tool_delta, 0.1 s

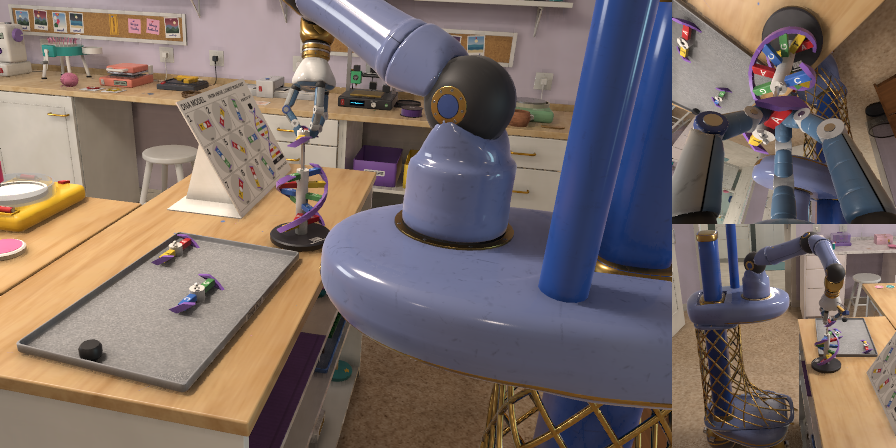R -42 272 1171, -3 93 -37, 99 -1 -12, 6, tips 0 -22 146, 5 2 146, -5 2 147. Base. Camera 1270, 2 38 93, 100 -4 0

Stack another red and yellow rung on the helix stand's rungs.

R505500512500500500511t500521489i474485479m528484476 B500500500
